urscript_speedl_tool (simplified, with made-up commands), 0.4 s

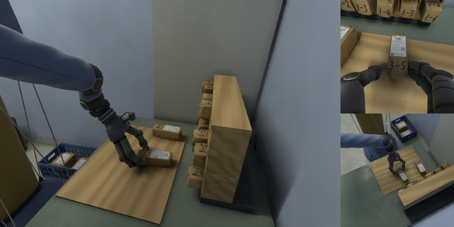R -95 460 540, 61 79 -9, -15 0 -99, 61, tips 0 -42 177, 15 41 178, -15 41 178. Base. Camera 503, 1 47 88, 100 -2 0

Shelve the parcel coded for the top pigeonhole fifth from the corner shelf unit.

speedl(in_tool([-0.002, -0.001, 0.007, 0.00, 0.00, 0.00]), a=5)
rq_move(155)
set_thumb([0.000, 0.005, 0.000])
set_index([0.000, -0.004, 0.000])
set_middle([0.000, -0.006, 0.000])
set_base([0.000, 0.000, 0.000])
